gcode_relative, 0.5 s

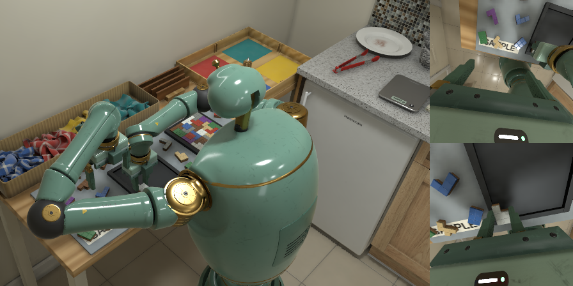R 394 122 52, 0 0 -100, -1 -100 0, 31. L 351 270 235, 0 0 -100, 0 -100 0, 110. Base. Camera -439 812 1215, 46 -59 -67, -73 -67 9

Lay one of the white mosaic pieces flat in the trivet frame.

T1 G91 G1 X-1.2 Y0.0 Z-3.1 A0.0 B-0.4 C-0.1 S28.1
